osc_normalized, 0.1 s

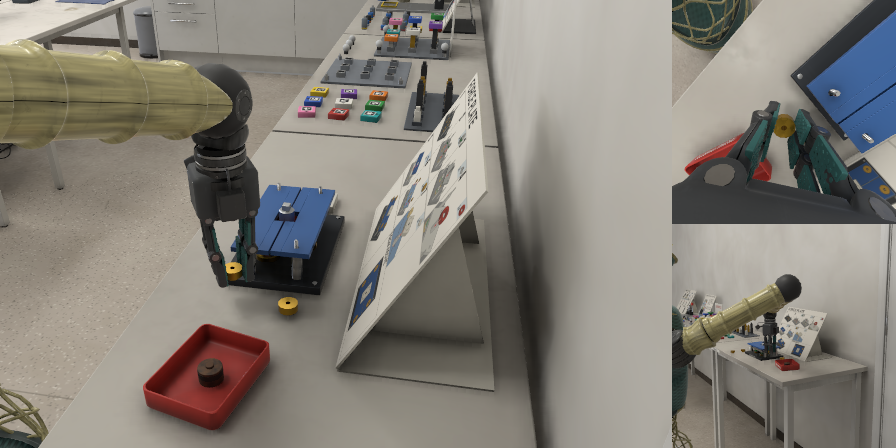R 685 -68 892, 1 0 -100, 93 37 1, 23. Base. Camera 822 -769 1358, 1 87 -50, 100 0 1

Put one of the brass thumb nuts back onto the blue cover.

[0.003, 0.005, 0.061, -0.004, -0.006, 0.284, 0.69, 0.000, 0.000, 0.000]
